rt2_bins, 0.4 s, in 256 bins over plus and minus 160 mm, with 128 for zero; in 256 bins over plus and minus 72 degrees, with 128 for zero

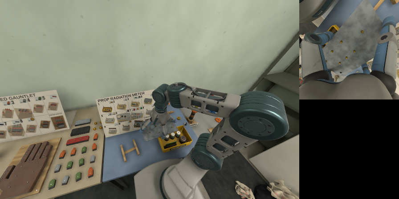R 335 3 186, 0 1 -100, 100 7 0, 123, tips 0 -69 157, 114 0 147, 0 73 157, -113 0 147. Base. Camera 20 142 725, 71 -19 -68, -25 -97 0

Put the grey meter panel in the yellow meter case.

0 133 59 119 128 128 124 83 128 128 128 128 128 128 128 128 128 128 128 128 128 128 128
